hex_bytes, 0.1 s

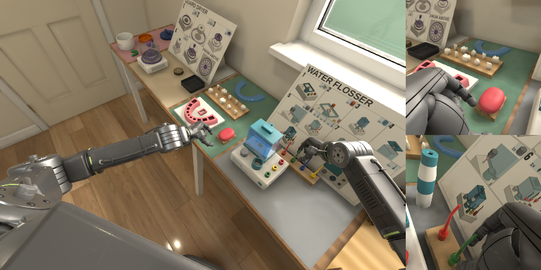R 346 616 372, -28 96 2, 25 6 97, 12, tips 12 22 105, 12 57 106, 5 37 62, -9 34 55, -18 32 50. L 28 574 417, 64 77 -1, 0 -1 -100, 24, tips 13 -14 104, 13 -64 105, 5 -37 62, -8 -34 56, -18 -33 50. Base. Camera 684, 0 80 60, 100 0 0

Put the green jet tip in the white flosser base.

7F37FE83D800800800DAC800800800800800800800800800800800800800800800800800800800800800B37800800800800800800800800800800800800800800800800800800
